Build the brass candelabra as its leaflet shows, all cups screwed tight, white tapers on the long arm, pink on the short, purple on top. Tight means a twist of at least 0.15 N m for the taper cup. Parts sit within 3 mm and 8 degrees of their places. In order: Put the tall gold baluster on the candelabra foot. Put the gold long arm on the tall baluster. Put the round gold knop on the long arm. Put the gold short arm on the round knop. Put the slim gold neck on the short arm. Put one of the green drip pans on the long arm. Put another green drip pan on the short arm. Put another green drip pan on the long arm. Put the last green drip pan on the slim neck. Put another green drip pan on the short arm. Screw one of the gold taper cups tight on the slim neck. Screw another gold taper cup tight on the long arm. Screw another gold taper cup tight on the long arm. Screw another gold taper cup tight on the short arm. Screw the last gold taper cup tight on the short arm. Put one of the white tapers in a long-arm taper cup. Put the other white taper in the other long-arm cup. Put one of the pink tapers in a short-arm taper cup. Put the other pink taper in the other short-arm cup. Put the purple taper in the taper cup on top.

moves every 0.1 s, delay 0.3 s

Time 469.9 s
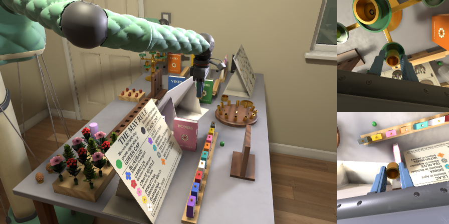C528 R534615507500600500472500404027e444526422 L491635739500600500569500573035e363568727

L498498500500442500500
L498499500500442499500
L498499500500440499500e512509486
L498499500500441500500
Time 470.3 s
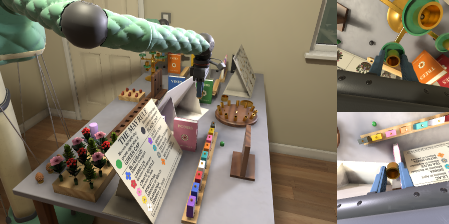C528 R534615507500600500472500404027e444526422 L491635739500600500490500599035e364573724

L498498501500442500500
L498500500500442500500
L499498500500441500500
L499499500500440500500e514508483
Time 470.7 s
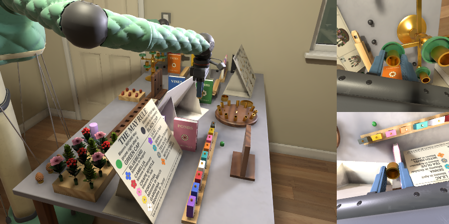C528 R534615507500600500472500404027e444526422 L491635739500600500418500558035e364578721

L499499501500441500500
L499498501500441499500
L498499500500441499500
L498499500500440500500e514508481
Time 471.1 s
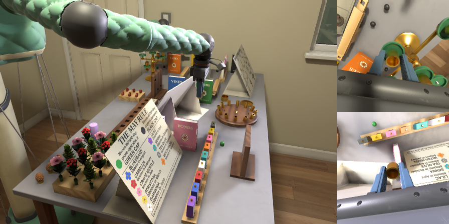C528 R534615507500600500472500404027e444526422 L491635739500600500406500467035e365584715

L498499500500453500500
L498499500500477500500
hold
hold
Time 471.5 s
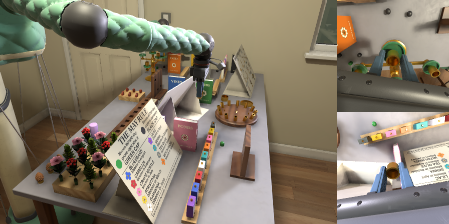C528 R534615507500600500472500404027e444526422 L491635739500600500454500411035e366589710

hold
L499499501500524500482
L499499501500547500500
L498498501500559500500e506481512
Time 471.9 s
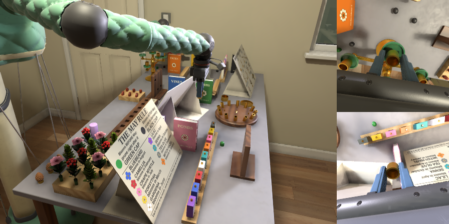C528 R534615507500600500472500404027e444526422 L491635739500600500473500404035e367590708

L498498501500559500500
L498498501500560500500
L498498501500559499500
L499498501500559499500e508482508
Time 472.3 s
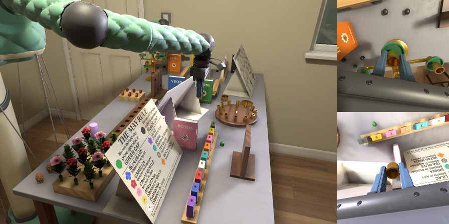C528 R534615507500600500472500404027e444526422 L491636739500600500420500439026e365585714

L499498501500559500500
L499498501500560500500
L499498501501560499500
L499498501501559499500
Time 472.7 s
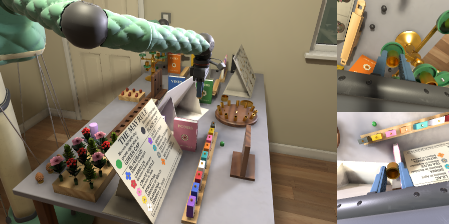C528 R534615507500600500472500404027e444526422 L491636739500600500402500519026e364580719

L499498501500559500500e511484503
L499498501500560500500
L499498501500559499500
L499498501500560499500
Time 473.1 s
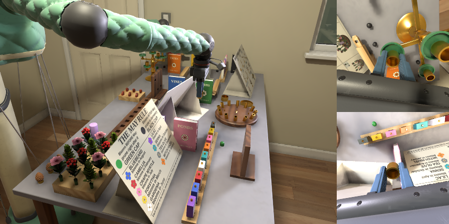C528 R534615507500600500472500404027e444526422 L490636739500600500441500581026e364576722

L499498501500559499500
L499498501500560499500e512487500
L499498500500559499500
L499498500500559499500
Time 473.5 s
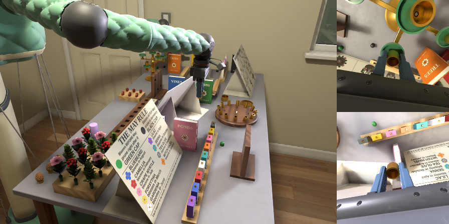C528 R534615507500600500472500404027e444526422 L490636739500600500522500598026e363571725

L499498500500560500500
L499498500500558500500
L499498500500557499500e512489498
L499498500500557499500
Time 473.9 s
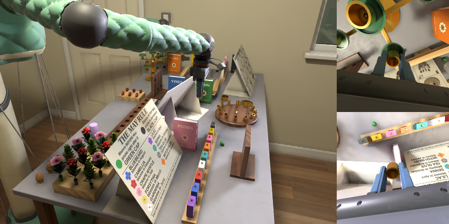C528 R534615507500600500472500404027e444526422 L490636739500600500588500547026e363567728

L498498500500558500500
L498498500500557500500
L499498500500555499500
L498498500500539499500
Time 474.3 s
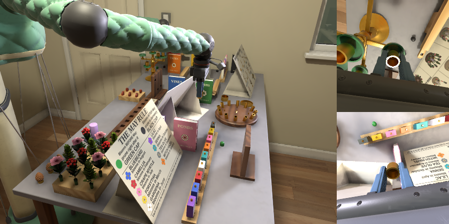C528 R534615507500600500472500404027e444526422 L491636739500600500590500457026e364562730

L498498500500519500500
hold
hold
L498498501500477500514e512503491
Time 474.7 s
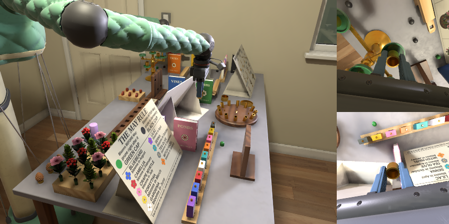C528 R534615507500600500472500404027e444526422 L491636739500600500545500411026e364560731

L498498501500454500509
L498498501500443500500
L498499500500443500500e511507489
L499500500500445500500
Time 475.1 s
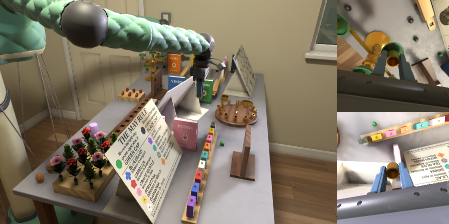C528 R534615507500600500472500404027e444526421 L491636739500600500561500421027e364561731

L500498500500443500500
L499499500500443500500
L498499500500442500500
L498499500500442500500
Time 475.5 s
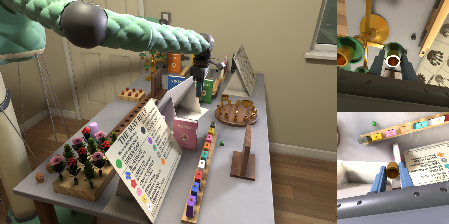C528 R534615507500600500472500404027e444526422 L491635740500600500600500491035e364564729

L498498500500441500500e511508488
L498499500500440500500
L498498501500440500500
L498499500500442500500
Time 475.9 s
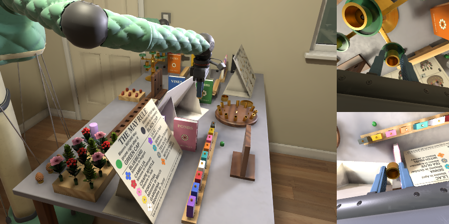C528 R534615507500600500472500404027e444526422 L491635739500600500573500568035e364568727

L498500500500442500500e511508487
L498500500500440500500
L499498501500441500500
L499499500500440500500
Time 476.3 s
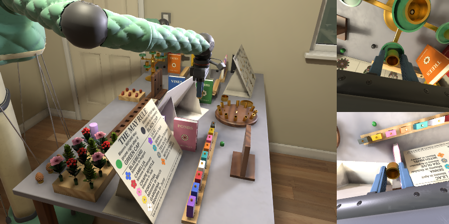C528 R534615507500600500472500404027e444526422 L490635739500600500508500600035e363572725

L498499500500441500500
L498499500500442499500e512509485
L498499500500441500500
L499498500500441500500
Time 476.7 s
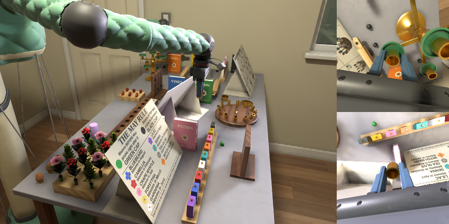C528 R534615507500600500472500404027e444526422 L491635739500600500422500563035e364578720

L498500500500440500500
L498500501500440500500e513509483
L499498501500442500500
L499498501500441500500
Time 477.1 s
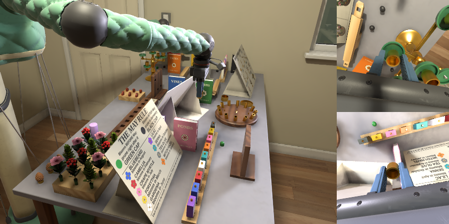C528 R534615507500600500472500404027e444526422 L491636739500600500402500482035e365584715

L499499500500442500500e515507481
L498499500501459500500
L498499500501482500500
hold
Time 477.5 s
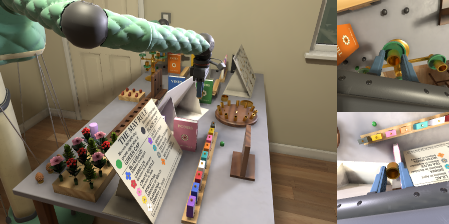C528 R534615507500600500472500404027e444526422 L491636739500600499440499420035e366587711

hold
L498499500500524500482
L498499500500547500500
L499498501500557500500
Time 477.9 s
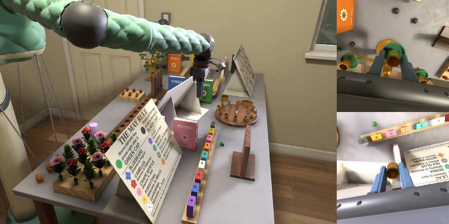C528 R534615507500600500472500404027e444526422 L491636739500600500473500404035e367590709

L499498501500560500500e507481511
L499498501500559500500
L498498501500560500500
L499498501500559500500
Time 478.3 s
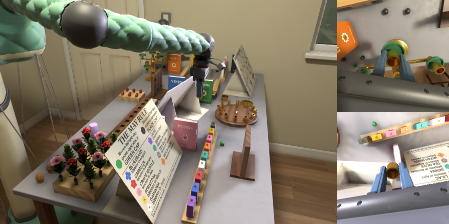C528 R534615507500600500472500404027e444526422 L491636739500600500421500438026e365585714

L499498501500560500500e509482506
L499498501500559500500
L499498501500558500500
L499498501500559500500
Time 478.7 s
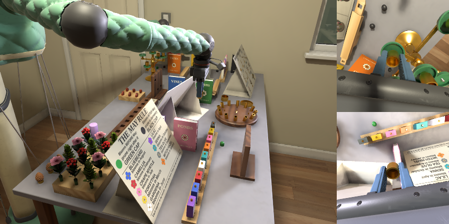C528 R534615507500600500472500404027e444526422 L491636739500600500402500520026e364580719

L499498501500559500500
L499498501500559500500e511485502
L499498501500559500500
L499498501500558500500
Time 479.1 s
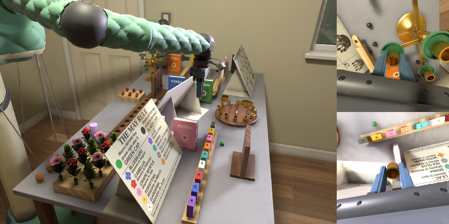C528 R534615507500600500472500404027e444526422 L491636739500600500450500587026e364575723

L499498501500560500500
L499498501500560500500e512487499
L499498501500560499500
L499498501500560499500
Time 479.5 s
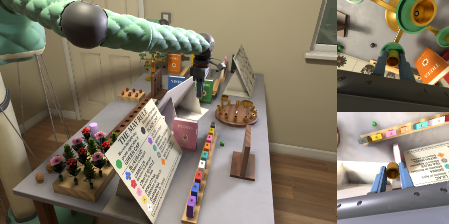C528 R534615507500600500472500404027e444526422 L490636739500600500532500595026e364570726

L499498501500560500500
L498498501501560500500e512489498
L498499501500559499500
L498499501500558500500
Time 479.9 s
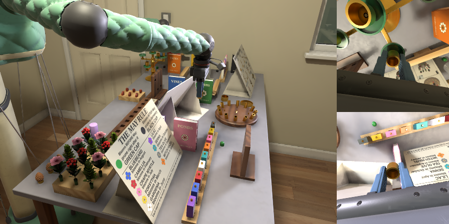C528 R534615507500600500472500404027e444526422 L490636739500600499588500547026e364567728

L499498501500557500500
L499498501500556499500
L499498501500556499500e513490497
L499498501500539499500
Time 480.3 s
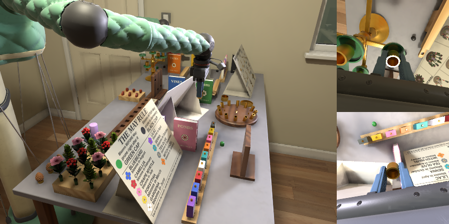C528 R534615507500600500472500404027e444526422 L491636739500600499593500464026e364563730

L499498501501516499500
hold
hold
L499498501500477500514
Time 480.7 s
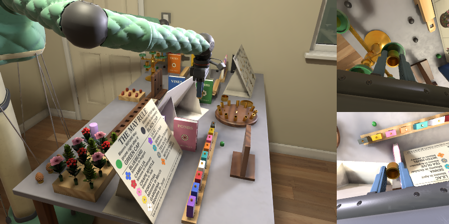C528 R534615507500600500472500404027e444526422 L491636739500600499545500411026e364559731

L499498501500455500509
L499498501500445499500
L499499500500442500500
L498499499500442500500
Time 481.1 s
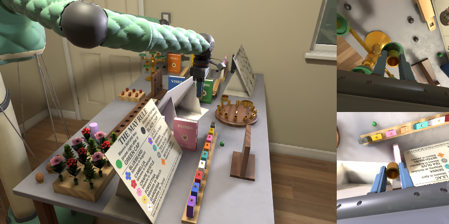C528 R534615507500600500472500404027e444526422 L491636739500600500554500416026e364559731

L499498500500441500500e512508488
L498499500500441500500
L498499500500440500500
L498499500500442500500
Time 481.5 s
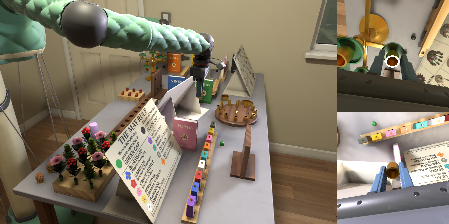C528 R534615507500600500472500404027e444526422 L491636740500600500598500481035e364564729

L499498501500441500500e512507488
L498499500500440500500
L498499500500440500500
L498499500500441500500
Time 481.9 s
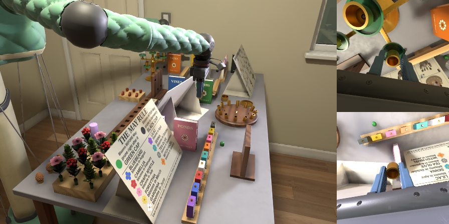C528 R534615507500600500472500404027e444526422 L491636739500600500572500569035e363568727

L499499500500441500500
L499499500500441500500e512509485
L499499500500442500500
L498499500500441499500
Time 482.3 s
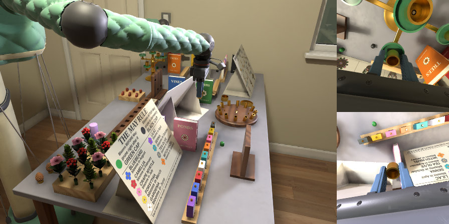C528 R534615507500600500472500404027e444526422 L491636739500600500494500600035e364573724

L498499499500441499500e512510485
L498498501500441500500
L499499501500441500500
L499499500500441500500
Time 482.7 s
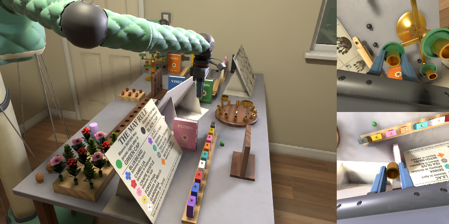C528 R534615507500600500472500404027e444526422 L491636739500600500428500570035e364577721

L498499500500440500500e513509483
L498499500500440500500
L498499500500440499500
L498499500500441499500e514508482
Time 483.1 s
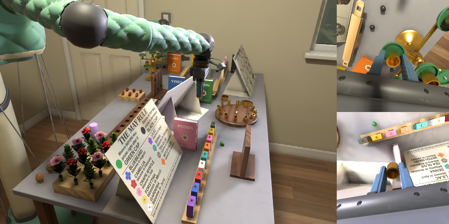C528 R534615507500600500472500404027e444526422 L491636739500600500400500492035e365582717

L498499500500443500500
L499498501500460500500
L498500500500483500500
hold
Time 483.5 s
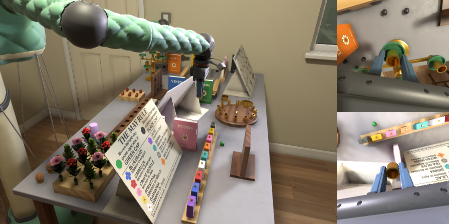C528 R534615507500600500472500404027e444526422 L491636739500600500449500414035e366588710

hold
L499498501500524500482
L499498501500547500500e508484509
L499498501500559500500
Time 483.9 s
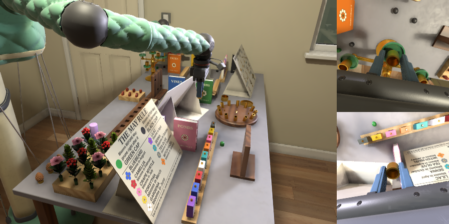C528 R534615507500600500472500404027e444526422 L491636739500600500473500404035e366589709

L498499501500560500500
L499498501500558499500e507482509
L499498501500560500500
L499498501500559500500
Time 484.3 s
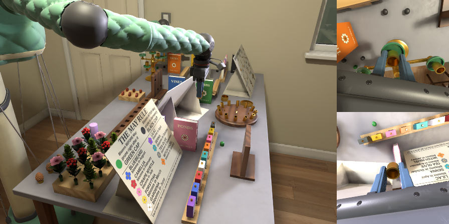C528 R534615507500600500472500404027e444526422 L491636739500600500421500439026e365585714

L499499501500559500500
L499499501500559500500
L499499501500560500500e509484505
L499498501500559499500
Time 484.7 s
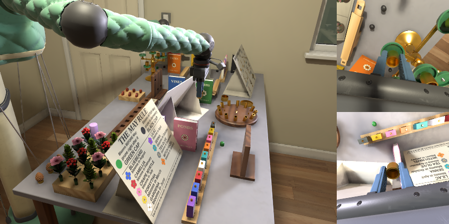C528 R534615507500600500472500404027e444526422 L491636739500600500402500520026e364579719

L499498501500559500500
L499498501500559500500
L500498501500558499500
L500498501500560499500e511486501
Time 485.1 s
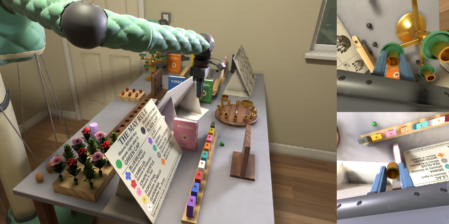C528 R534615507500600500472500404027e444526422 L490636739500600500442500581026e364575723

L499498501500560499500
L499499500500560500500
L500499500501559500500
L499498500500560499500
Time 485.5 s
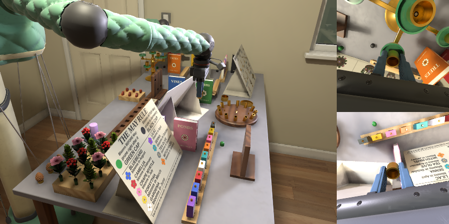C528 R534615507500600500472500404027e444526422 L490636739500600500523500597026e363571726

L499498500500560499500e512488499
L499499500500559500500
L499499500500559500500
L499499500500557499500
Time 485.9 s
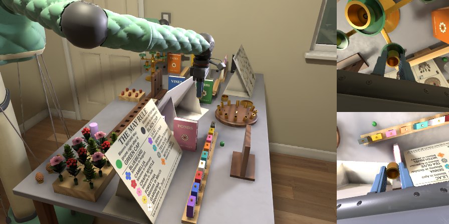C528 R534615507500600500472500404027e444526422 L490636739500600500589500546026e364567728

L499499500500557499500
L499499500500557500500
L499499500500555499500e513492496
L499499500500539499500
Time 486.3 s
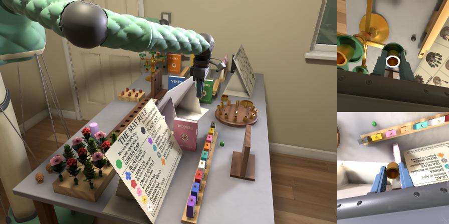C528 R534615507500600500472500404027e444526422 L491636740500600500594500465026e364562730

L498499500500517500500
hold
hold
L498499500500477500514
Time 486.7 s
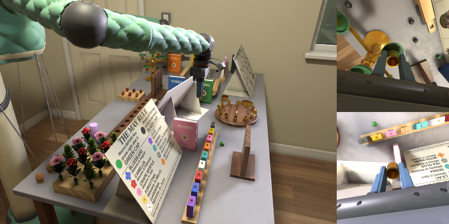C528 R534615507500600500472500404027e444526422 L491636739500600500547500412026e365559731

L498499500500454500509
L498499500500443500500
L499498501500444500500
L499499500500442500500e512506489
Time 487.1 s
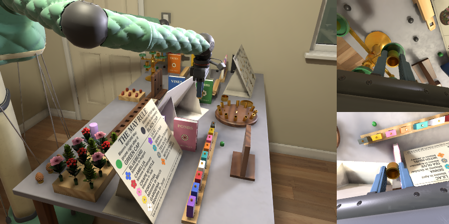C528 R534615507500600500472500404027e444526422 L491636739500600500553500415026e364559731

L499499500500442500500
L499498501500441500500
L498499500500442500500
L498499500500441500500
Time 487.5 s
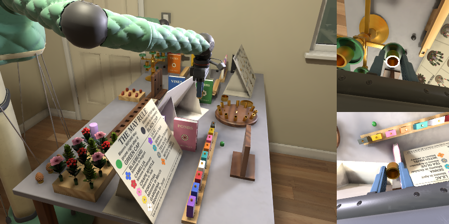C528 R534615507500600500472500404027e444526422 L491636739500600499598500481035e364563729

L498499500500441500500
L498499501500442500500
L498499500500441500500e512508487
L499498500500441500500
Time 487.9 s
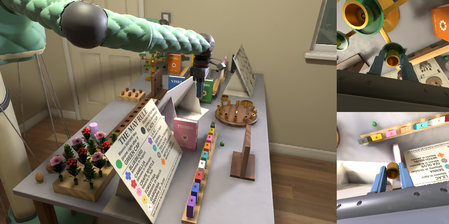C528 R534615507500600500472500404027e444526422 L491636739500600500578500562035e364567728

L499499500500441500500
L498500500500441500500
L498498501500441500500e512508487
L498499500500441500500
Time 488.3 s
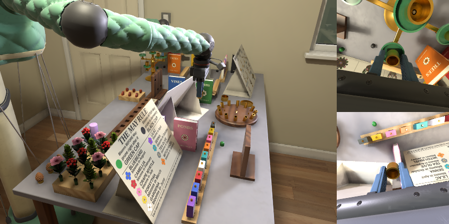C528 R534615507500600500472500404027e444526422 L491636739500600500494500600035e364573724

L499499500500441500500
L498499500500441500500
L498498500500441500500
L498499500500441500500e512508484
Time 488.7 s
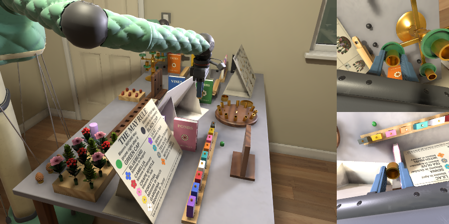C528 R534615507500600500472500404027e444526422 L491636739500600500421500561035e364577721

L499499500500442499500
L498499501500441500500
L499498500500441500500
L499499500501442500500e515507483
